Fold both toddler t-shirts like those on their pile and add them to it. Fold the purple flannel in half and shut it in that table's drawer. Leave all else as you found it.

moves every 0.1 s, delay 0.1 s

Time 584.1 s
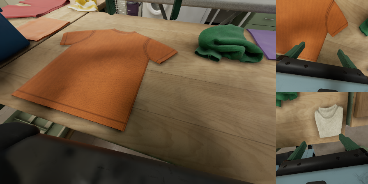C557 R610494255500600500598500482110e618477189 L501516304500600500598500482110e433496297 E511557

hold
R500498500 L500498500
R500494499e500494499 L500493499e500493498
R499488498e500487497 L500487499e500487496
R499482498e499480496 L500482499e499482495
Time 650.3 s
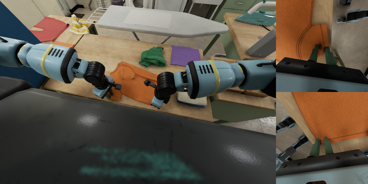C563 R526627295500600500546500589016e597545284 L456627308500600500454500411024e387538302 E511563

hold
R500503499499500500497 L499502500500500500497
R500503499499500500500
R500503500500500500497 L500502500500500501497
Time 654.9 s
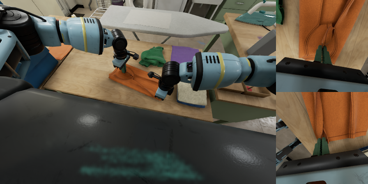C563 R531624305500600500545500589003e600543283 L476621350499600500456500410004e413537315 E511563

R500502501 L502506505
L500502502
hold
hold
hold
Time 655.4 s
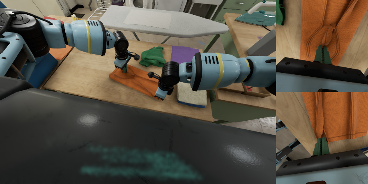C563 R531625305500600500545500590003e600543283 L477623352499600500456500410004e416539315 E511563

R500499501497500502500
R501498502493500503500e502500499
R501498502490500505500
R501498502488500506500
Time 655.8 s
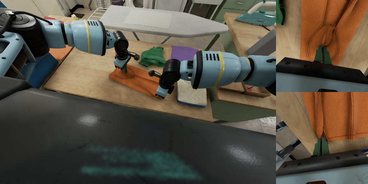C563 R531624306497600493545508589003e600543283 L477623351499600500456500410004e416539315 E511563

R502498503487500506500
R502498504488500507500
R501500503488500507500
R502501504488500506500
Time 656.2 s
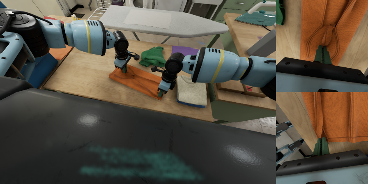C563 R532623307487596475543528586003e601547282 L477623351499600500456500410004e416539315 E511563

R501501504488500506500
R501500503487500506500e492509503
R502501503487500506500
R502501503488500506500
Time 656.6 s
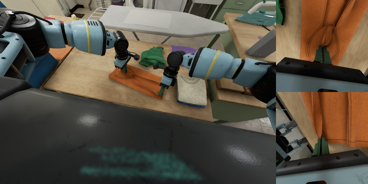C563 R533624309479588457539548578003e599551282 L477623351499600500456500410004e416539315 E511563

R502501503490500505500
R502501503492500504500
hold
hold
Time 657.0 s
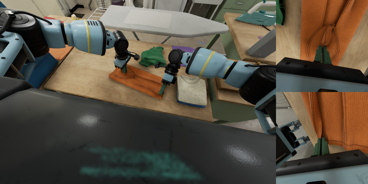C563 R533624310472579445535561571003e595556283 L477623351499600500456500410004e416539315 E511563

R500500500500500500500
hold
R500500500
R500497502
R501494505
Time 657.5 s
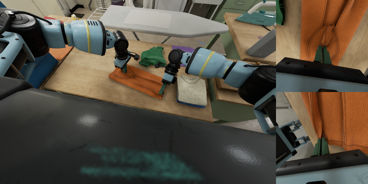C563 R533624310472579445535561571003e594556283 L477623351499600500456500410004e416539315 E511563

R502495506
R503498506
R503502506
R503505505
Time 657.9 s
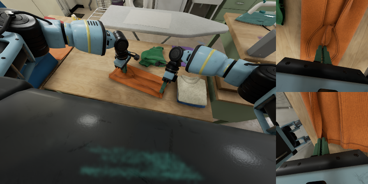C563 R534622312472579445535561571003e593556284 L477623351499600500456500410004e416539315 E511563

R502505503
hold
hold
R500500500
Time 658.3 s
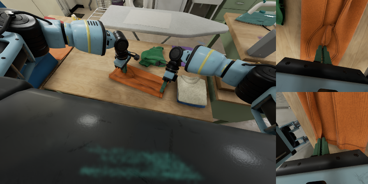C563 R535624314472579445535561571003e592557284 L477623351499600500456500410004e416539315 E511563

R500500500500500500521 L500500500500500500540
hold
hold
hold
hold
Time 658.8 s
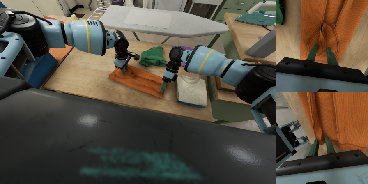C563 R535624314472579445535561571023e592557284 L477623351499600500456500410038e416539315 E511563

hold
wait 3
R500501500504500498500
R500501499508500496500 L500501500
R500500499511500494500e511486498 L500501499
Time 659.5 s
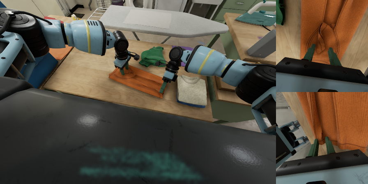C563 R535624314473580447536560572023e593556284 L477623351499600500456500410044e416539315 E511563

R500500499513500493500 L500501499
R499501498514500493500 L501501499
R500502498515500493500
R500501499516500492500 L502501499
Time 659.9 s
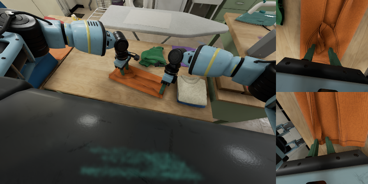C563 R535624313482591463541542581024e598550283 L477623351499600500456500410044e416539315 E511563

R499500499516500492500e503483500 L502502500
R499500500515500492500 L502502500
R500501501514500493500 L502502500
R501502501510500495500 L503502502
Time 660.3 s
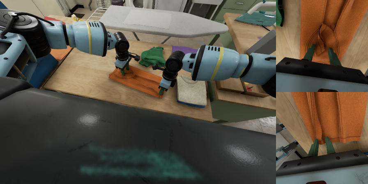C563 R535625313493599486544516588024e600544283 L478624351499600500456500410044e417540315 E511563

R503501504506500497500 L505501506
R504503506504500498500 L507501510
R505503508503500498500 L508501513
R506502509502500499500 L508501514
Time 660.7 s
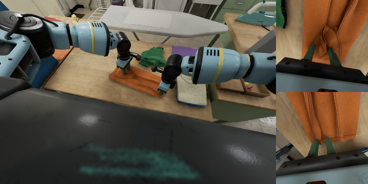C563 R536626314499600497545503589024e600542283 L480625353499600500456500410044e419541316 E511563

R506501509502500499500 L508501513e514501502
R505501508 L508500513
R503500508 L507499514
R503500508 L506500514
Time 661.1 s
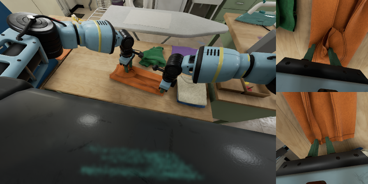C563 R538626318500600500545500589024e600542283 L483625359499600500456500410044e426542317 E511563

R503500507 L506501513
R503500506 L505501511
R503500506 L504499509
R502497505 L502496508
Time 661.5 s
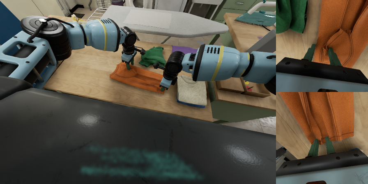C563 R539626321500600500545500589024e600543283 L486625365499600500455500410044e431544317 E511563

R500492503e499492501 L502492506
R500487503 L503488504
R500484503 L502484504
R500484502 L501484503
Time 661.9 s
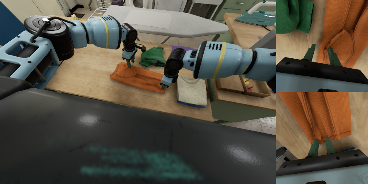C563 R540623323500600500545500589024e599540283 L487622367499600500456500410044e433543317 E511563

R501487501 L501487502
R500492501 L501493501
hold
R500500500
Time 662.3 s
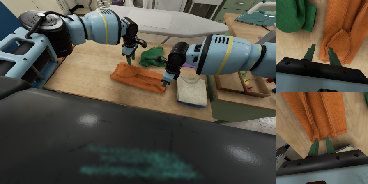C563 R540617324500600500545500589024e600538283 L487617368499600500456500410044e433541318 E511563

hold
L500500499
R500500498 L500500498 B501500500
R500500496 L500500496 B504501500
R500500494 L500500494e496495500 B507502500
